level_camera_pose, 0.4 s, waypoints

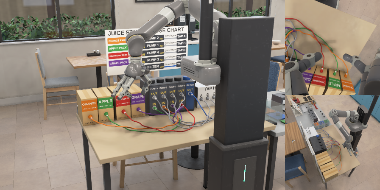R -42 467 1569, 0 100 0, -81 -1 -58, 60, tips 0 -43 167, 30 124 157, 0 41 169, -30 124 157. Base. Camera 1508, -1 29 96, 100 2 0
R489617642500600500419499442060t500500500i500500500m500500500r500500500 B500500500

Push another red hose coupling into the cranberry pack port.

done
